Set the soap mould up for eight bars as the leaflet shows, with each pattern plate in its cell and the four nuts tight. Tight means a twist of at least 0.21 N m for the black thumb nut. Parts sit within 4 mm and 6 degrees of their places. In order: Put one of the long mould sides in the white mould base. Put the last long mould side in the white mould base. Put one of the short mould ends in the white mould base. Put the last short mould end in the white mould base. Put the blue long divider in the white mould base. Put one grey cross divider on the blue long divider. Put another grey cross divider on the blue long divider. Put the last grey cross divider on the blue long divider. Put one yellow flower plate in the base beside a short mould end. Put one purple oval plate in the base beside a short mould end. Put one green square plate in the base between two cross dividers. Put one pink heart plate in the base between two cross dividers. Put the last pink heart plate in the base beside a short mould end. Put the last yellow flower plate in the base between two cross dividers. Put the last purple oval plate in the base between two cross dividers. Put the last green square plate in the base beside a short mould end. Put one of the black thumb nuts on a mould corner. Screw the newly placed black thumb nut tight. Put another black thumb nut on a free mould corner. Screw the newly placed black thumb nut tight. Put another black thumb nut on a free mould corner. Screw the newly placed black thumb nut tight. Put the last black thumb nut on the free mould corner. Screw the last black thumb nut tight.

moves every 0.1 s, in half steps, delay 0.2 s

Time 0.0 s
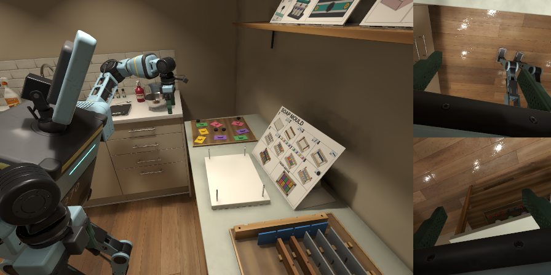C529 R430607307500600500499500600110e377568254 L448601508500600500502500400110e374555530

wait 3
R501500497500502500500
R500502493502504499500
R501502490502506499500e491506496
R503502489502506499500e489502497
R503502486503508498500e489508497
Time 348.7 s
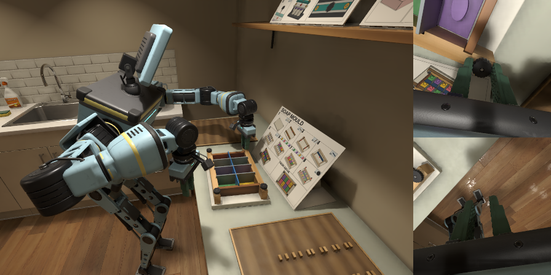C529 R478621377500600500462500407022e412577338 L542648485500600501501499600027e494599545

L500502500500610500500
L500502500500568500500
L500502500500524500500
hold
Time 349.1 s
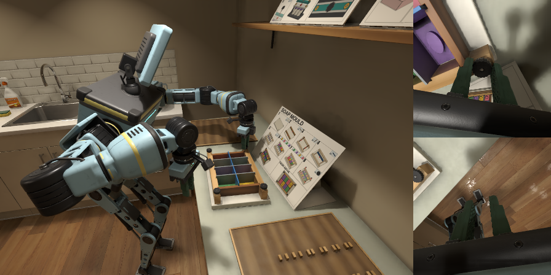C529 R478621377500600500462500407022e412577338 L542648485500600501565499576027e495598545

hold
L501504497500450500515
L501504497500400500509e498500501
L502504499500384500500
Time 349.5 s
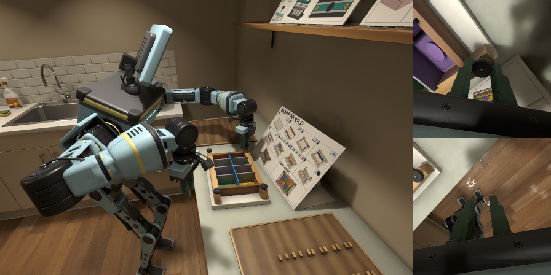C529 R478621377500600500462500407022e412577338 L542648485500600501565499576027e495598545

L501498502500382500500
L500500500500382500500
L500500500502384499500e498498501
L500500500500384500500
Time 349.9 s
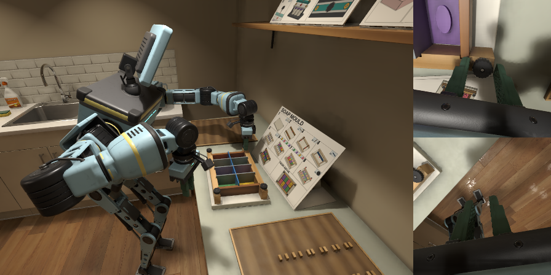C529 R478621377500600500462500407022e412577338 L542649485500600501483499599036e495599545

L500498500500382500500
L500500500500382500500e501502497
L500500500500384500500
L500500500500384500500
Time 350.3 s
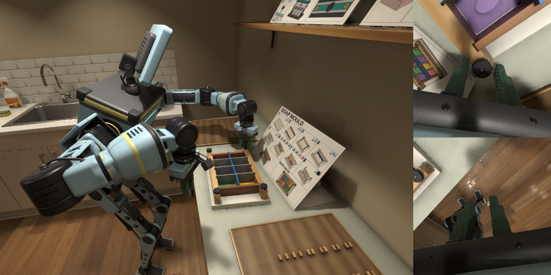C529 R478621377500600500462500407022e412577338 L542649485500600501413500549036e495599545

L500500500500382500500e501500497
L500500500500382500500
L500500500500384500500
L500502500501384502500e499506498
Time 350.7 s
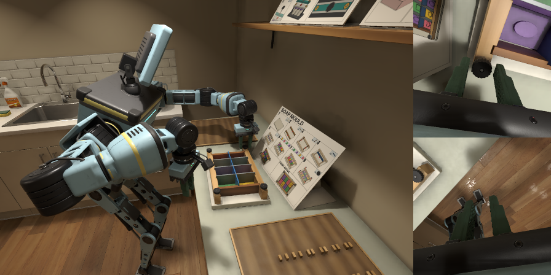C529 R478621377500600500462500407022e412577338 L542649485501600501407501463036e494600545

L500500500500384500500
L500500500500382500500e499500503
L500500500498382501500
L500498500500382500500
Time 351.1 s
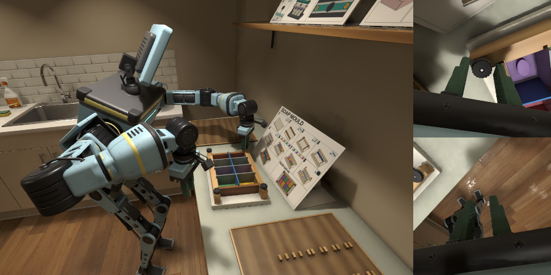C529 R478621377500600500462500407022e412577338 L542649485500600501469501405036e494601544

L500500500500384500500e500504500
L500500500500384500500
L500500500500382500500
L500502500500384500500e500502500
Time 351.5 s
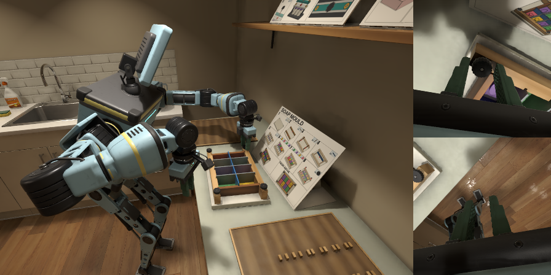C529 R478621377500600500462500407022e412577338 L542649485500600501555501416036e494602544

L500500500500384500500
L500498500500382500500
L500502500500390500500
L500500500500434500500
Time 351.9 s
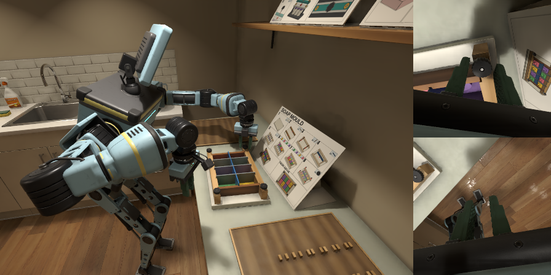C529 R478621377500600500462500407022e412577338 L542649485500600501600500502036e494603544

L500500500500478500500
hold
L500500500500500500500
L500500500500508500464e501492502
